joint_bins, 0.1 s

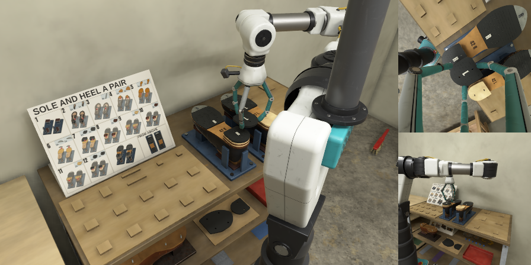R joints 86 90 -78 140 -87 94 -46, 272 -302 190, 2 -1 -100, 11 -99 1, 69, tips 0 -41 199, 36 21 199, -36 21 199. Torso joints 365. Base. Camera -67 510 823, 42 -66 -62, -84 -54 0

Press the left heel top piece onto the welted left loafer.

131 144 122 126 126 125 110 79 128 128 128 128 128 128 128 128 128 128 128 128 128
